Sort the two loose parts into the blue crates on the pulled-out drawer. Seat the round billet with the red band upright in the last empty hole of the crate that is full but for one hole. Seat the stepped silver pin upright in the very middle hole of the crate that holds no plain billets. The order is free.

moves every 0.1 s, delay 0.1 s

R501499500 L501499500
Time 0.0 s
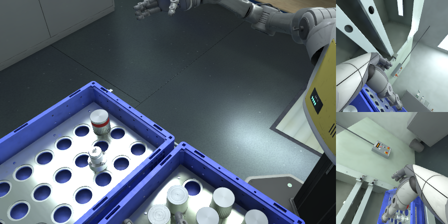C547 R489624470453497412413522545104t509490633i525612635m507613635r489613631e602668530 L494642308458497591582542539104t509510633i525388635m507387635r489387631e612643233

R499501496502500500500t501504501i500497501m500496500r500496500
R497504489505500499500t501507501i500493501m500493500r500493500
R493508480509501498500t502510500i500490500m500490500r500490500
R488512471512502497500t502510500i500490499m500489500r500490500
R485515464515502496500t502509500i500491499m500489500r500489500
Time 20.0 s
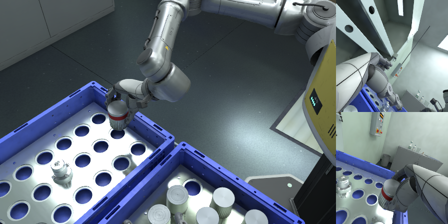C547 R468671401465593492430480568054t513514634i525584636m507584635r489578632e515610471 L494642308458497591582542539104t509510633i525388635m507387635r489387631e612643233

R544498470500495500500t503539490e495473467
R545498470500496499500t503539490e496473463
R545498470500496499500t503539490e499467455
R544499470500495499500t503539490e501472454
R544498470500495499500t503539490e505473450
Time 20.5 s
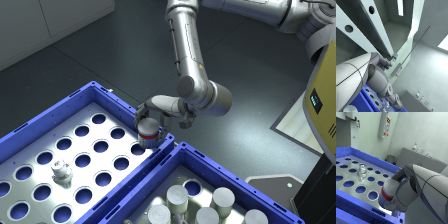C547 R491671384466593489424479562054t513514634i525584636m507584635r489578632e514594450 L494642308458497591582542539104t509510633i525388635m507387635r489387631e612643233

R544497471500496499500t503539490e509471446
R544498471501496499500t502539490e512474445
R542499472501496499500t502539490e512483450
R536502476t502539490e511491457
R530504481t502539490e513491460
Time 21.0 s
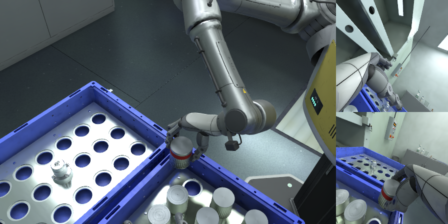C547 R513672369467594488420479556054t513514634i525584636m507584635r489578632e519583423 L494642308458497591582542539104t509510633i525388635m507387635r489387631e612643233

R522506486t502539490e511496468
R515505491t502539490e506503480
R509503496t502539490e502506490
Rt502539490e500503497
R502499501t502539490
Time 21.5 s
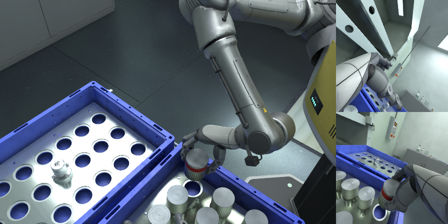C547 R520675364467594488420479556054t513514634i525584636m507584635r489578632e522583412 L494642308458497591582542539104t509510633i525388635m507387635r489387631e612643233

Rt502539490
Rt502539490
Rt502539490
R501498501t502539490
R501503501t502539490
R501511501501500499500t502539490
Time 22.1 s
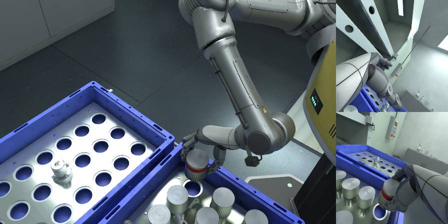C547 R520676364468594488420480556054t513514634i525584636m507584635r489578632e522584412 L494642308458497591582542539104t509510633i525388635m507387635r489387631e612643233

R500519500502500497500t502539490
R499525499503500496500t502539490
R500527499503500496500t502539490
R500524500503500497500t502539490
R501519500502500498500t502539490
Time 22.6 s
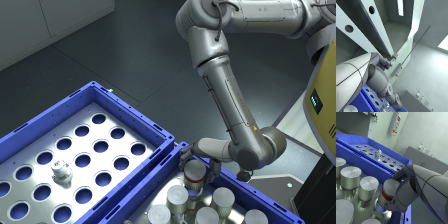C547 R519690363474596493419482555054t513514634i525584636m507584635r489578632e520594409 L494642308458498591582542539104t509510633i525388635m507387635r489387631e612643233

R501514500501499498500t502539490
R501509500t502539490
R501505501500500500500t502539490
R500502500t502539490
R500500499t502539490
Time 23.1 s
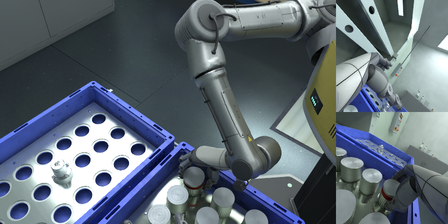C547 R519696362475597494418482555054t513514634i525584636m507584635r489578632e520599407 L494642308458498591582542539104t509510633i525388635m507387635r489387631e612642233

R500500499499500501500t502539490
R500500500497500502500t501538490i498477495
R500500501497500502500t501538490
R500499502496500502500t501538490
R501500503496500502500t501539490
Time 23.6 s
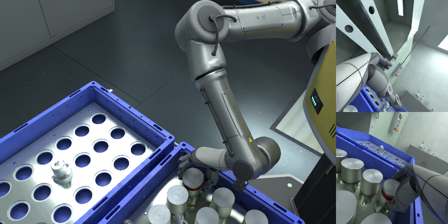C547 R518697362473596490419483555054t513514634i525584636m507584635r489578632e520599407 L494642308458497591582542539104t509510633i525388635m507387635r489387631e612643233

R501500504497500503500t501539490
R502499503498500502500t501539490
R503499502498500502500t501539490
R502499502t501539490
Rt501538490
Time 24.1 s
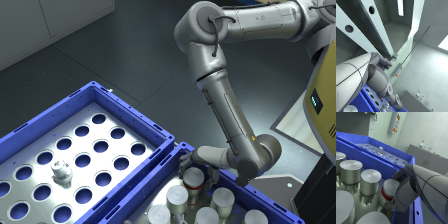C547 R519697363469594486419482556054t513514634i526584636m507584635r489578632e520600407 L494642308458497591582542539104t509510633i525388635m507387635r489387631e612643233

Rt501539490
Rt501539490
R501500501t501530494i498483497m500490498
Rt500510499i499494499m500497499
R501499501500499500500t500499500i500501500m500501500
R501499501500498500500r500501500
Rr500502500
R501498501t500500499i500501500m500501500
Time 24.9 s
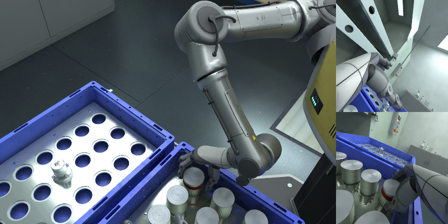C547 R519697363470594485418482555058t512511634i526586636m507586635r489579632e520600408 L494642308458497591582542539104t509510633i525388635m507387635r489387631e612643233

Rt500498500i500503500m500503500r500504500
R501498501t499495500i500506500m500507500r500508500
R501496501t499494500i499508500m500509500r500514500
R501490501t499494500i499508500m500509500r500514500
R501483501t500497500m500505500
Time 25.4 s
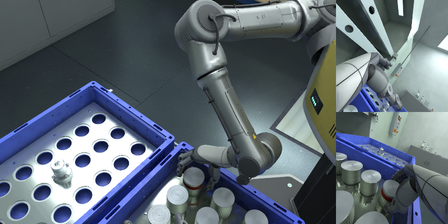C547 R519695363470594486418482555074t511505634i525595636m507596635r489593632e520598408 L494642308458497591582542539104t509510633i525388635m507387635r489387631e612643233

R501472501t500499500m500501500
R502463502t500501500
R508458507
R514458513
R520465519
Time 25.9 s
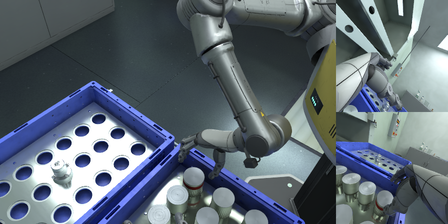C547 R522676366469594485418482555076t511505634i525597636m507597635r489597632e522583414 L494642308458497591582542539104t509510633i525388635m507387635r489387631e612643233

R525474523e510471507
R523481521e514470500
R520485518e511477500
R515490513
R509494509
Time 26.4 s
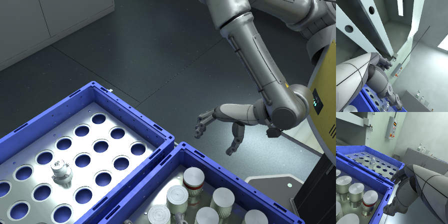C547 R533666375469594485418482554076t511505634i525597636m507597635r489597632e527570416 L494642308458497591582542539104t509510633i525388635m507387635r489387631e612643233

R505497505500500499500
hold
hold
hold
hold
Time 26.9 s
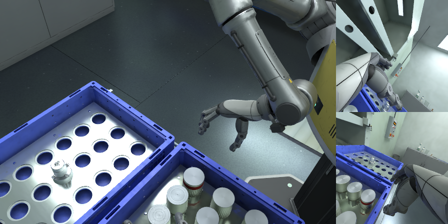C547 R534665376470594485418483554076t511505634i525597636m507597635r489597632e527570417 L494642308458497591582542539104t509510633i525388635m507387635r489387631e612643233

hold
hold
hold
hold
hold
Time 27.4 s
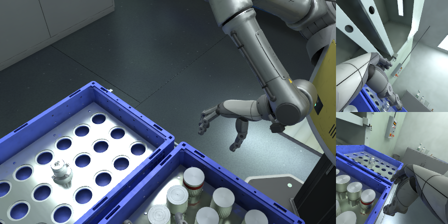C547 R534665376470594485418483554076t511505634i525597636m507597635r489597632e527570417 L494642308458497591582542539104t509510633i525388635m507387635r489387631e612643233

done
